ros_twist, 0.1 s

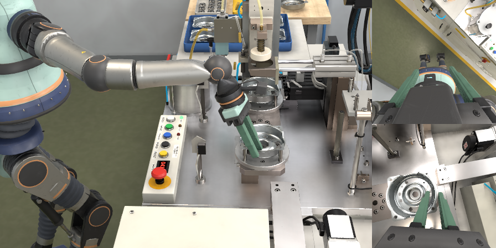R 280 -824 133, 19 -39 -90, -88 -47 2, 22. L 282 -39 381, 0 0 -100, 0 -100 0, 80. Camera -500 -1557 926, 51 66 -55, 77 -64 -5

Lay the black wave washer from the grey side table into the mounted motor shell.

right_twist: {linear: {x: 0.004, y: 0.019, z: 0.057}, angular: {x: 0.00, y: 0.00, z: 0.04}}
right_gripper: {position: 0.022}
left_twist: {linear: {x: 0.000, y: 0.000, z: 0.000}, angular: {x: 0.00, y: 0.00, z: 0.00}}
left_gripper: {position: 0.080}
